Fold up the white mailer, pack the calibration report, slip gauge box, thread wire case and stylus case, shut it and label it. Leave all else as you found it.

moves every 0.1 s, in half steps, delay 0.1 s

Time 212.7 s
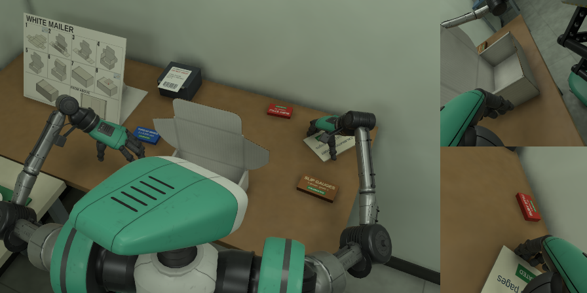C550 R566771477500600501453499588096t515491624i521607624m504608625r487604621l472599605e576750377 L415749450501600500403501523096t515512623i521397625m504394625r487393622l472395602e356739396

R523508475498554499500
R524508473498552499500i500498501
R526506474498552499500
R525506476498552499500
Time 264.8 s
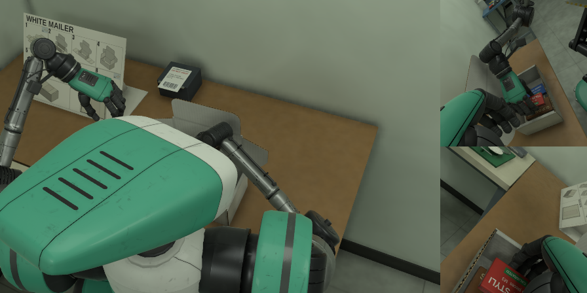C550 R461756438497600496408499539040t516521624i521576626m505575625r488575622l473573609e540727371 L416703448500600500402500521034t515477625i521429625m504429625r488428622l473426609e364700395

R502528501t500506499i500496500m500498500r500499500
Rt500499500i500501500m500501500r500501500l500501500
Rt500499500i500501500r500502500l500502500
Rt500499500i500502500m500502500r500502500l500503500
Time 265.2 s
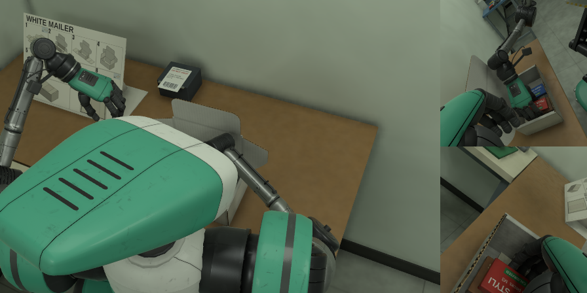C550 R461763438496600496408498540043t517519624i521577626m504576625r488575622l473573609e540729369 L416703448500600500402500521034t515477625i521429625m504429625r488428622l473426609e364700395

Rt500498500i500502500m500503500r500503500l500503500
Rt500494500i500504500m500505500r500505500l500506500
Rt499495500m500503500r500504500l500506500
Ri500501500m500501500r500502500l500505500
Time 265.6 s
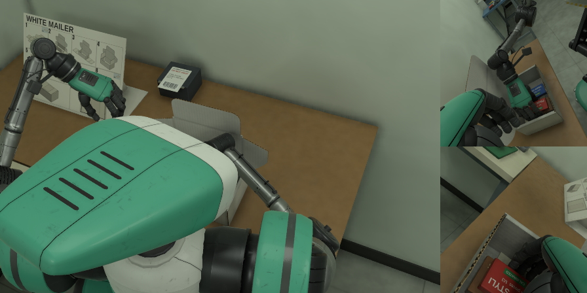C550 R461763438496600496408498540048t516516624i521579626m504580625r488579622l473578609e540729369 L416703448500600500402500521034t515477625i521429625m504429625r488428622l473426609e364700395

hold
R500494500
R500468500
R501438498t499504500i500497499m500498500r500497500l500497500
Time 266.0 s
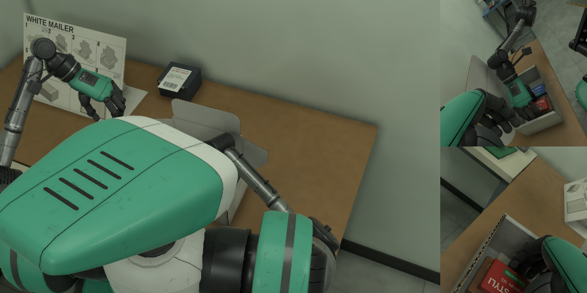C550 R461762438496600496408498540052t516513624i521581626m504581625r488581622l473583609e540729369 L416703448500600500402500521034t515477625i521429625m504429625r488428622l473426609e364700395

R500424492t499506500i500495499m500495500r500495500l500495500
R500424484i500495500r500495500l500495500
R500428475t500504500i500496500m500495500r500495500l500495500
R501434473t500504500i500496500m500496500r500495500l500496500
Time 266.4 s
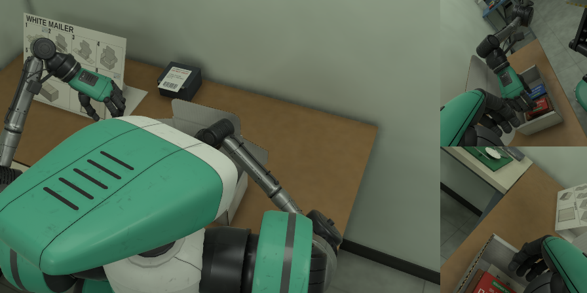C550 R461747435496600497408498540042t515519624i521576625m504576625r488576622l473577609e541726372 L416703448500600500402500521034t515477625i521429625m504429625r488428622l473426609e364700395

R501458482t500501500i500499500m499500500
Rt501507499i500496500m500499500
Rt500501500i500499500m500498500
R500500500t500506499i500497500
